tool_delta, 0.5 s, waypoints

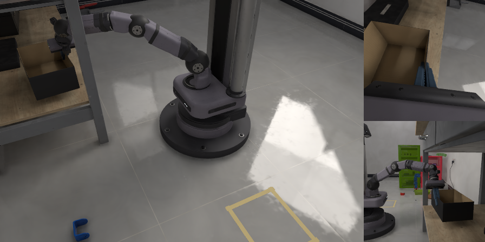R -571 721 1312, -33 77 55, 86 0 52, 2. Camera 1073, 0 66 76, 100 0 0

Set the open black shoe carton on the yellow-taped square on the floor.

R511499488500500500498
